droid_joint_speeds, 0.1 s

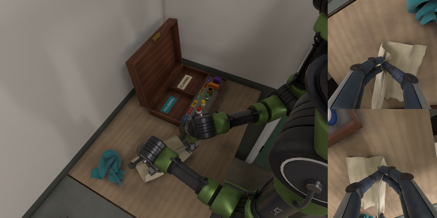R joints -47 -9 102 -35 -79 -109, 362 -7 92, -3 2 -100, -93 36 4, 0, tips 0 -9 146, 12 3 147, -12 4 148. L joints -8 -7 99 11 -61 160, 451 156 82, -11 6 -99, 89 -43 -13, 0, tips 0 8 146, 12 -5 148, -12 -5 147. Torso joints 791. Base. Camera 190 446 983, 33 -52 -79, -87 -50 -3

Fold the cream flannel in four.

[0.00, 0.00, -0.02, 0.00, 0.01, 0.02, 1.00, 0.000, 0.000, 0.000, 0.000, 0.000, 0.000, 0.000, 0.000, 0.000, 0.04, -0.09, 0.13, 0.01, 0.01, 0.00, 1.00, 0.000, 0.000, 0.000, 0.000, 0.000, 0.000, 0.000, 0.000, 0.000, 0.000, 0.000, 0.000, 0.00]
